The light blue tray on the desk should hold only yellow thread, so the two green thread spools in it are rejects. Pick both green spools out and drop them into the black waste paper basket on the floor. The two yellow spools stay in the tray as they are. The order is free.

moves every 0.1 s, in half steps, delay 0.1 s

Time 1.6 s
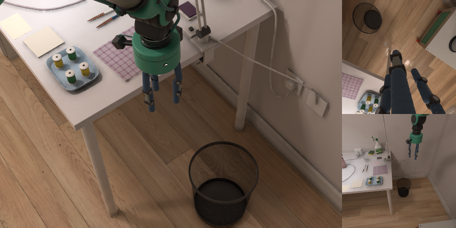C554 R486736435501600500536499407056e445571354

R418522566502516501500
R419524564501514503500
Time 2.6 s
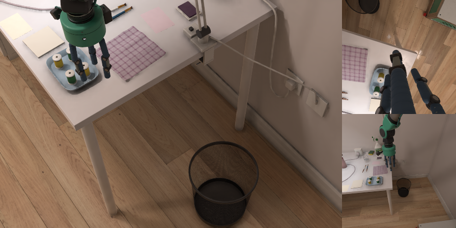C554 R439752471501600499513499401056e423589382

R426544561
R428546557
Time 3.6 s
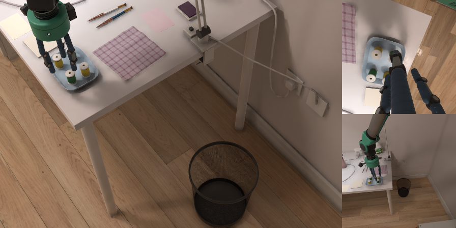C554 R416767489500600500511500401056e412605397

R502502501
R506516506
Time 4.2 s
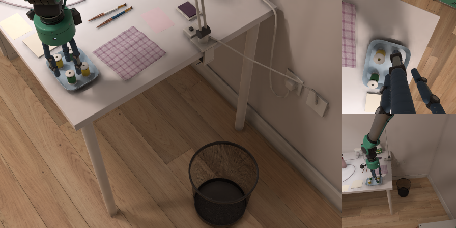C554 R418775491500600500511500401056e413610400

R501536503
R499528502
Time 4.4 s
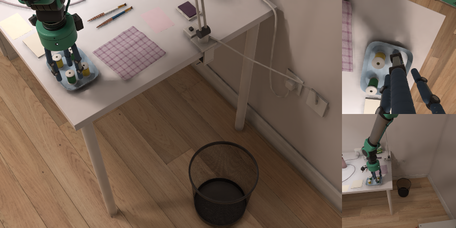C554 R418780492500600500511500401056e413614402

R500522500
R500512500
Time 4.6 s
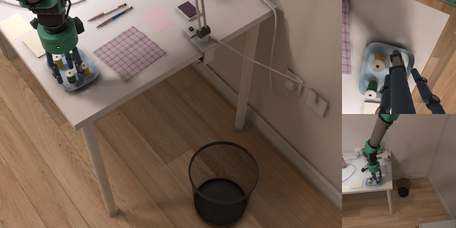C554 R418783492500600500511500401056e413617403

hold
hold
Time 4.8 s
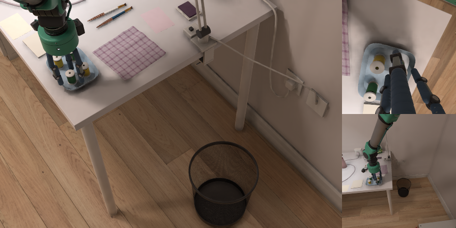C554 R418784492500600500511500401056e413618404

R499500497500500500462
hold
R500500500
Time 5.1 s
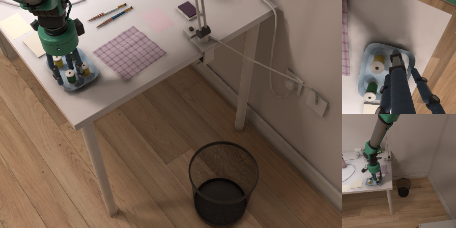C554 R418784492500600500511500401056e413618404

hold
hold
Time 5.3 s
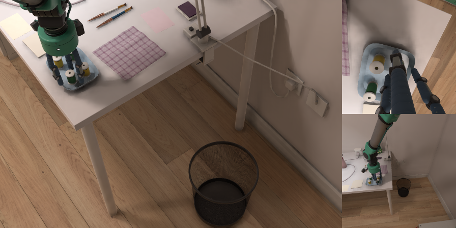C554 R418784492500600500511500401051e413618404

hold
hold
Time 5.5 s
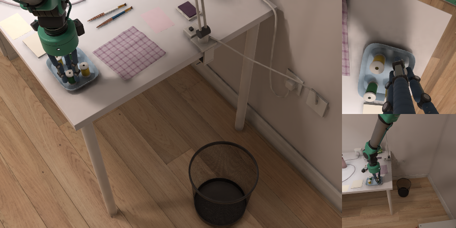C554 R418784492500600500511500401026e413618404

hold
R500476500
R500452500
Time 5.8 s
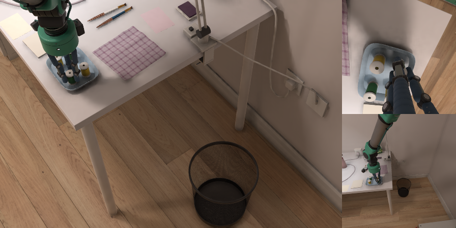C554 R418784492500600500511500401026e413616403

R502428501
R502422501
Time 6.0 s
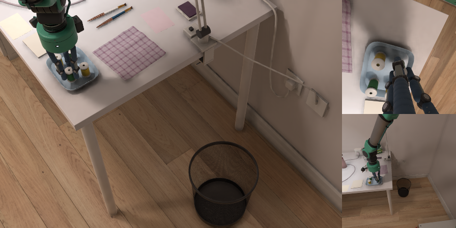C554 R418779492500600500511500401026e413614402

R499430502
R498452499
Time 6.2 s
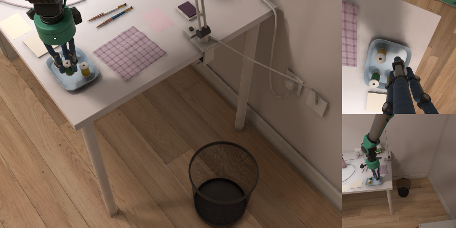C554 R419771492500600501511501401026e413609399

R500478500
hold
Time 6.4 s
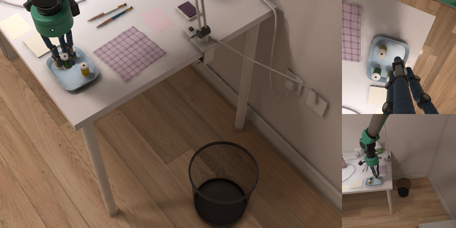C554 R418765492500600500511500401026e413605397

hold
hold
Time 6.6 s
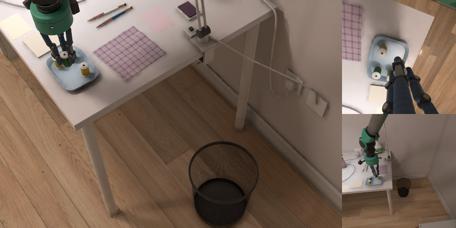C554 R418764492500600500511500401026e413605397

R521496487
R547492474
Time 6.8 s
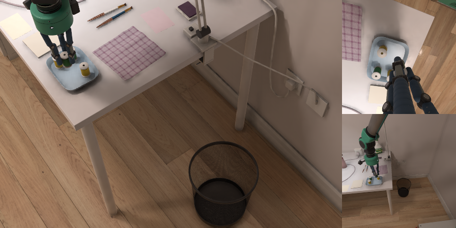C554 R419764492500600500511500401026e414605396

R573490461
R589492454
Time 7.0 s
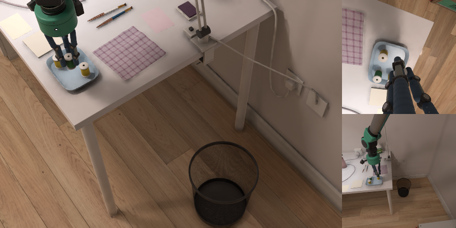C554 R423764489500600500511500401026e416603395

R596498449
R599504449
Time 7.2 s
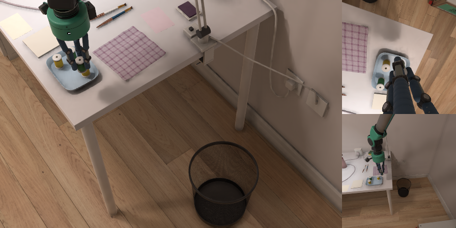C554 R436763483500600501511501401026e424600391

R599514449
R600522451
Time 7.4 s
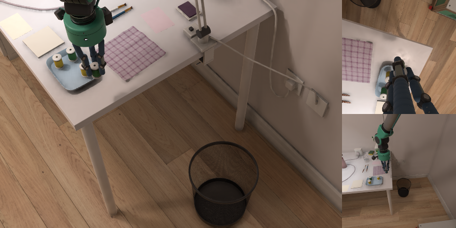C554 R446764478499600500511500401026e430599389

R597534457
R595546460
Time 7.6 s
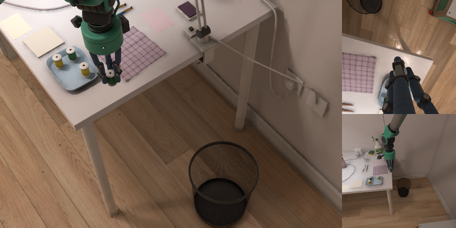C554 R455766474499600500511500401026e433599388

R591556463
R589560466
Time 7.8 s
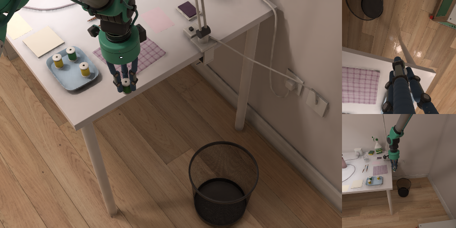C554 R465771469499600500511500401026e440602388

R583570472
R578576478502502497500
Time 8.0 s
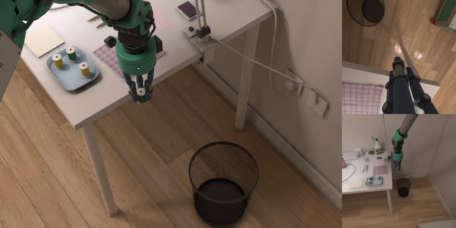C554 R477779465499600500511500401026e449609389

R573582482505500496500
R568584486505500496500
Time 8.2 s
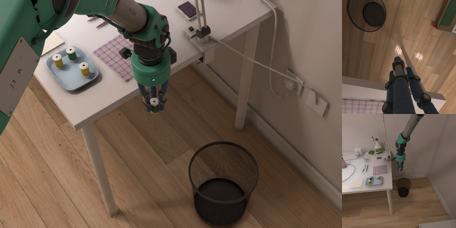C554 R484786463500600500511500401026e452612390

R565588491506500494500
R562592497506500494500
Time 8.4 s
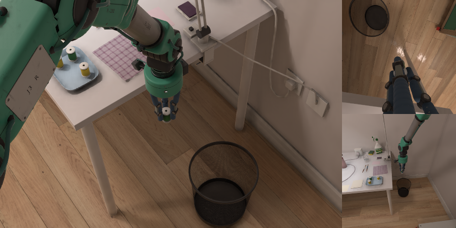C554 R491795461500600501511501401026e458619391

R559596497507500495500
R556596503508500493500
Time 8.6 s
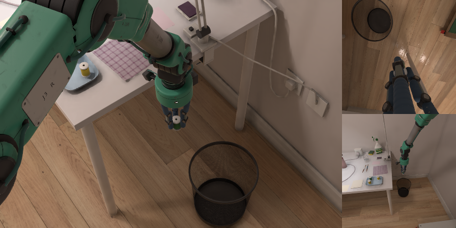C554 R498805461502600503511503401026e463627393

R553596508508500493500
R549598512508500493500
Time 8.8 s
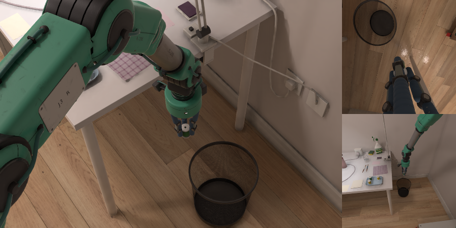C554 R506818461504600506511505401026e469641395

R548600514508500493500
R545600514509500492500
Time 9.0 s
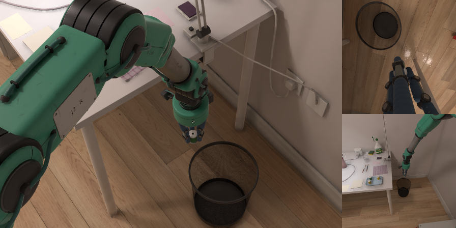C554 R510826462505600507511507401026e471646396

R544602516509500492500
R541602517508500493500e526596511
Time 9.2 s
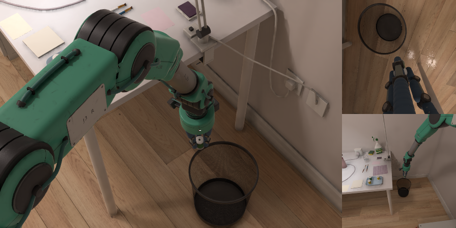C554 R515837464507599510512509401026e474657397

R541602521510500494500
R537602524510500494500
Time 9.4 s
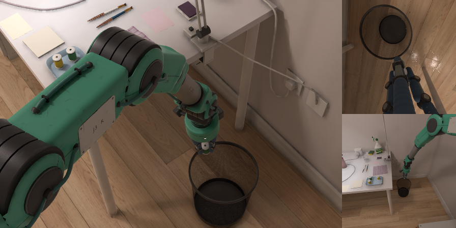C554 R521851466509599513512512401026e479674398

R535602523508500493500
R537604524508500493500
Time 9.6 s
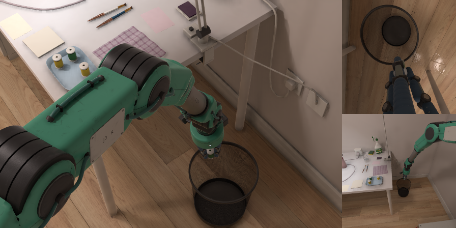C554 R526863468510598515512514402026e480687398

R537602524508500493500
R535600523507500495500
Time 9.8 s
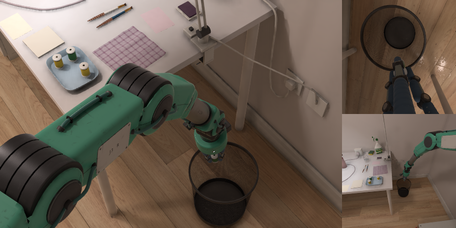C554 R529871470512598517512515402026e480694397

R531588522507500495500e492626474
R524576518
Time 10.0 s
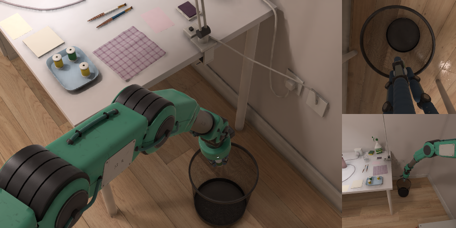C554 R533882472513598518512517402026e481708395

R517554514505500496500
R512534511
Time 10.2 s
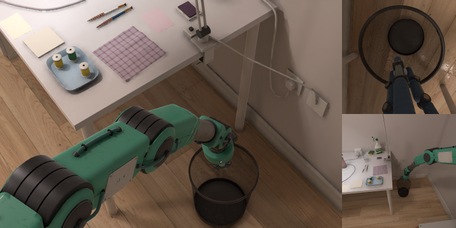C554 R536891474513597519512518402026e480721392

R503516506
hold
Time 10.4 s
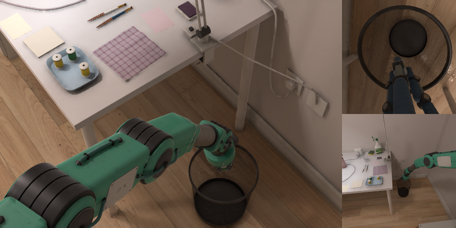C554 R537895475515597521513519403026e479727390

hold
hold
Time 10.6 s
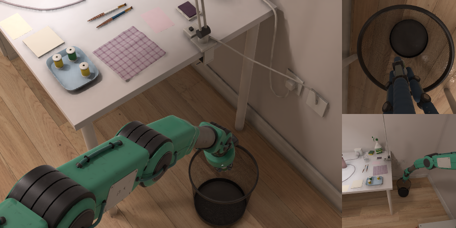C554 R537896475515597521513519403026e478729390

R500500500500500500530
hold
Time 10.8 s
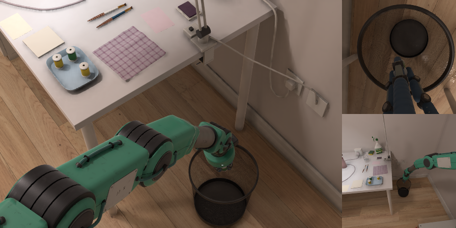C554 R537896475515597521513519403026e478728390

hold
hold
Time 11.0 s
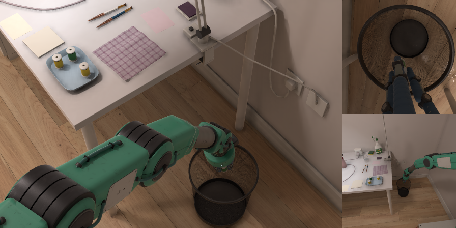C554 R537896475515597521513519403049e478729390

hold
hold
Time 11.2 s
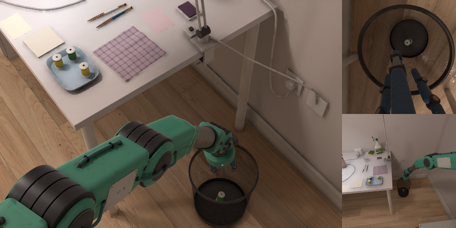C554 R537896475515597521513519403056e478729390

hold
hold
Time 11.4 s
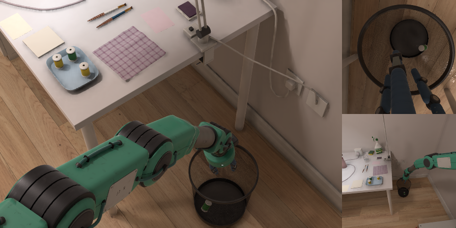C554 R537896475515597521513519403056e478729390

hold
R493476496
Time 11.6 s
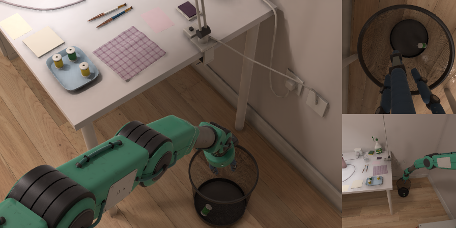C554 R537896475515597521513519403056e478729390

R484448491500498500500
R479418492500494500500e513380533
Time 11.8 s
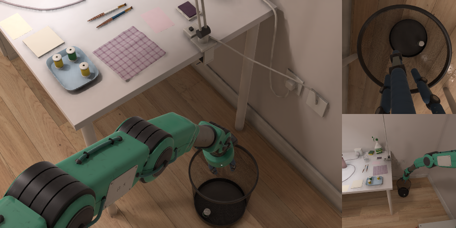C554 R536893475515596521513520403056e479725391

R471406486497492501500e516360537
R469394486495490501500
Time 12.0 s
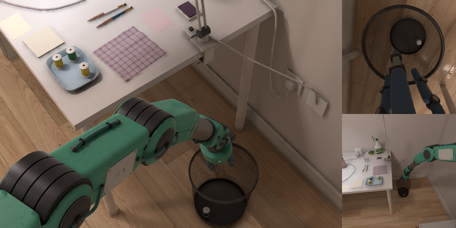C554 R533884474515596522516520403056e480713394

R469388486495488501500
R468394484494484503500
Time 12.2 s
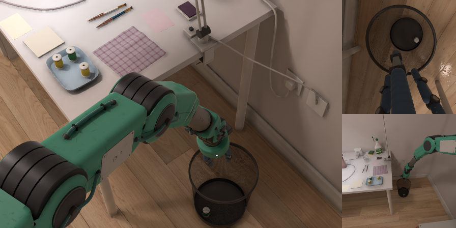C554 R530872472514597521520519404056e481697397

R468392484494482503500
R467392485492482502500
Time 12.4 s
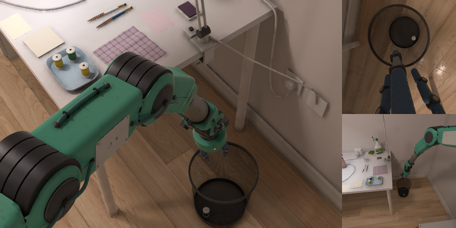C554 R527860470513597521526517405056e481683398

R466392487492480502500
R465392489492478502500
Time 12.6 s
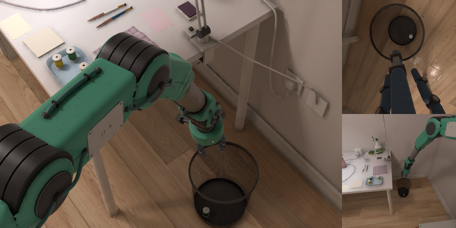C554 R523848469511597520532515407056e479670398

R463394488492476502500
R459394490492476502500
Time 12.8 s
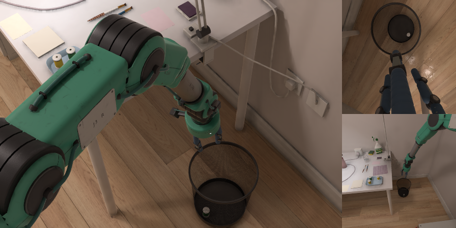C554 R519837467510598519540513409056e477658397

R458394492491476504500
R457396494489474503500
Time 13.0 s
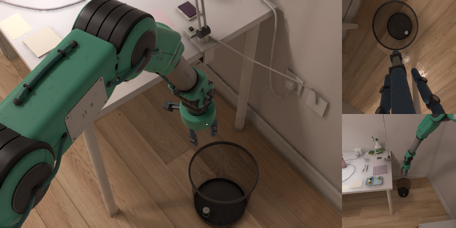C554 R514825466508598517548511413056e474647396

R455396497490474501500
R451398501492474502500
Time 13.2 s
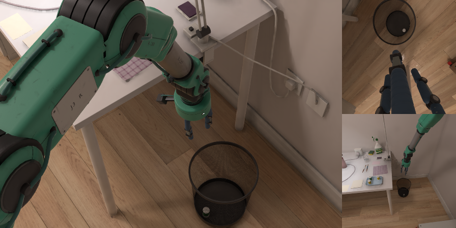C554 R510814466506599515556509418056e471636395

R447400504492474502500
R441402510490474501500
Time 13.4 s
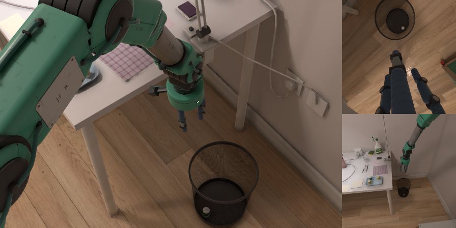C554 R503800466505599513566507425056e465622392

R434408518490474501500
R429414523492476502500
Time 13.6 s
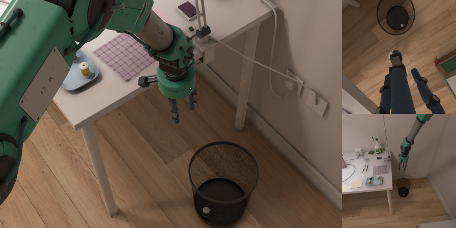C554 R498793467504599510571504430056e462618391

R423420529492476502500
R419430536492476502500
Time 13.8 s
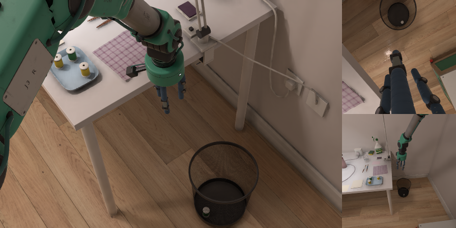C554 R490783470503600508577503436056e456612390

R416438541494478503500
R413450547494480503500
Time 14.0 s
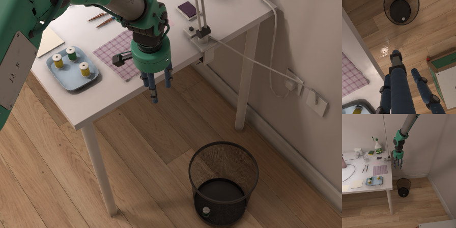C554 R481776474502600506582502443056e450607390

R410456552495482501500
R408466555495484501500
